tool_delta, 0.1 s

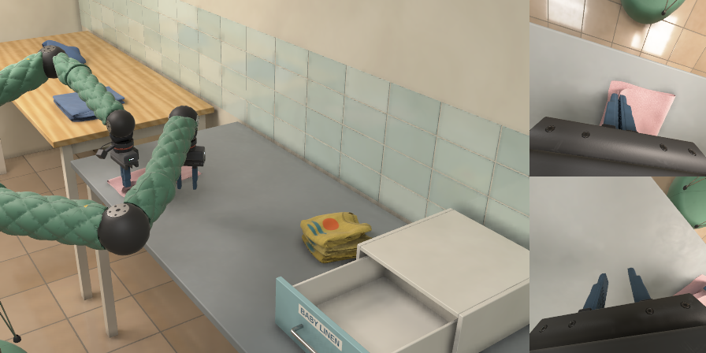R -228 909 1744, 0 100 0, -100 0 6, 36. L -445 979 1887, 0 100 0, -60 0 80, 2. Base. Camera 1020, 0 45 89, 100 -1 0

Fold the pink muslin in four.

R500500500 L501509492500500500498
